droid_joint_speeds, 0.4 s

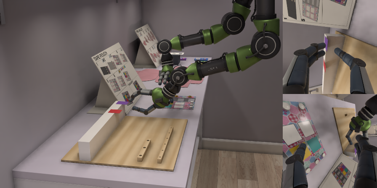R joints -19 19 59 15 -87 -79, 476 66 76, -24 77 -60, 8 63 77, 126, tips 0 -73 146, 12 74 147, -12 74 147. L joints 6 -12 85 -5 -38 8, 544 287 78, 95 18 -26, -26 -5 -96, 23, tips 0 20 146, 12 -19 146, -12 -19 146. Torso joints 777. Base. Camera -81 1583 562, 40 -87 -29, -91 -41 -3

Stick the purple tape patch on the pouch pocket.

[0.00, -0.02, 0.07, 0.00, -0.04, 0.01, 0.00, 0.000, 0.003, 0.001, 0.000, 0.000, 0.000, 0.000, 0.000, 0.000, 0.00, 0.00, 0.00, 0.00, 0.00, 0.00, 0.82, 0.000, 0.000, 0.000, 0.000, 0.000, 0.000, 0.000, 0.000, 0.000, 0.000, 0.000, 0.000, 0.000]
